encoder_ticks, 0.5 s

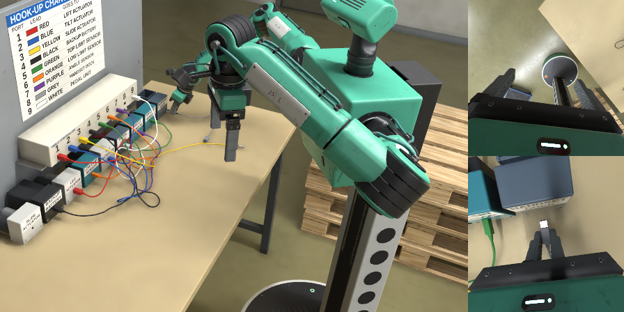R joints 11 92 -53 83 81 -29 39, 414 -780 843, 30 -23 -93, -59 -81 1, 15. L joints 131 52 -94 95 119 -115 48, 505 317 1404, 0 0 -100, 0 -100 0, 110. Torso joints 719. Base. Camera 752 1182 1968, -25 -79 -56, -96 25 8
2172,3099,1440,2987,2966,1716,2489,15,3533,2644,981,3129,3400,737,2599,110,719,0,0,2048

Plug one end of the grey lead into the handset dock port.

2182,3084,1452,2964,2980,1689,2463,0,3533,2643,981,3129,3400,737,2599,110,719,0,0,2048
